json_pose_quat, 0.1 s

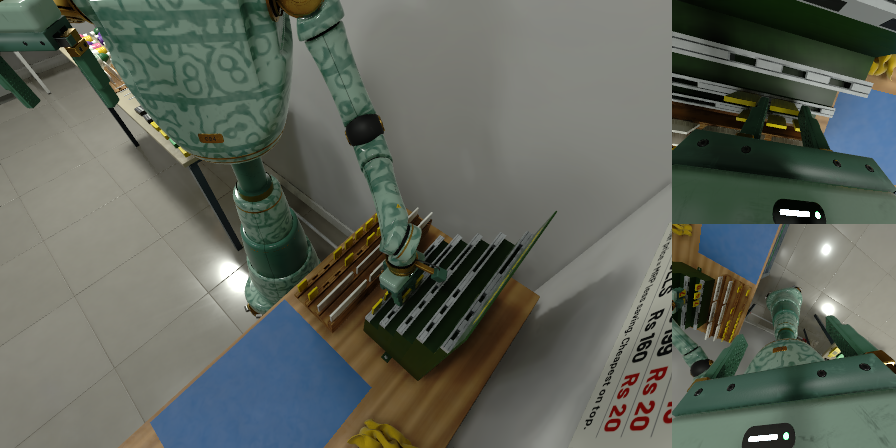R 342 -65 714, 0 0 -100, 0 -100 0, 110. L 422 476 218, 16 18 -97, 74 -67 0, 43. Base. Camera 728 337 959, -57 -5 -82, -3 100 -3
{"right": {"position": [0.342, -0.065, 0.714], "rotation": [0.000, -1.000, 0.000, 0.001], "gripper": 0.110}, "left": {"position": [0.422, 0.476, 0.218], "rotation": [0.049, -0.907, -0.404, -0.110], "gripper": 0.043}, "base": [0.000, 0.000, 0.000]}

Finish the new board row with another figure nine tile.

{"left": {"position": [0.422, 0.476, 0.219], "rotation": [0.048, -0.907, -0.404, -0.110], "gripper": 0.050}}
